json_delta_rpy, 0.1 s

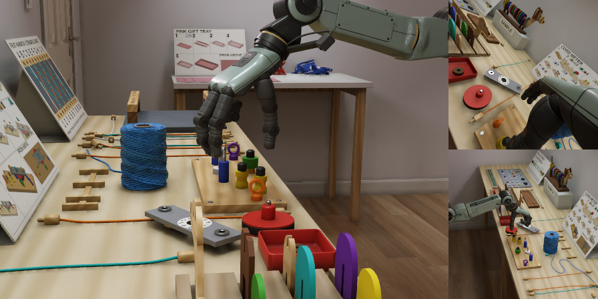R 560 225 112, 0 0 -100, 83 56 0, 93, tips 20 1 148, 31 112 150, 8 113 150, -13 48 80. Camera 514 1228 318, 7 -97 -21, -100 -8 1

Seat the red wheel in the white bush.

{"arm": {"position": {"x": -5.0, "y": 13.4, "z": -0.7}, "rotation": {"roll": -0.1, "pitch": 0.1, "yaw": -2.1}}}
